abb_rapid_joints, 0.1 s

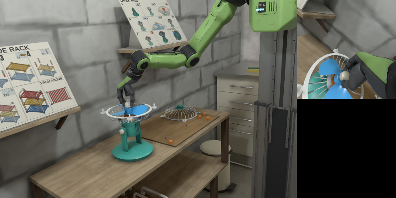R joints 15 33 83 -92 70, 477 -475 254, -7 6 -100, 21 -98 -8, 26, tips 15 27 124, 24 67 125, 6 68 124, -10 40 63. Torso joints 942. Base. Camera 1194 503 613, -63 -73 -27, -74 67 -7
MoveAbsJ [15.0,32.8,83.0,-91.9,70.0], vmax, fine, tool0;
g_MoveTo 25.7;
Set_thumb [14.8,27.0,123.7];
Set_index [23.6,67.5,124.9];
Set_middle [6.1,67.8,124.2];
Set_ring [-9.6,39.9,62.9];
Set_torso [942.2];
Set_base [0.0,0.0,0.0];

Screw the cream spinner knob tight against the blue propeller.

MoveAbsJ [18.4,31.8,79.1,-99.1,92.9], vmax, fine, tool0;
g_MoveTo 10.7;
Set_thumb [16.6,38.0,121.2];
Set_index [22.8,61.7,123.5];
Set_middle [5.9,61.6,122.5];
Set_ring [-9.7,39.9,60.9];
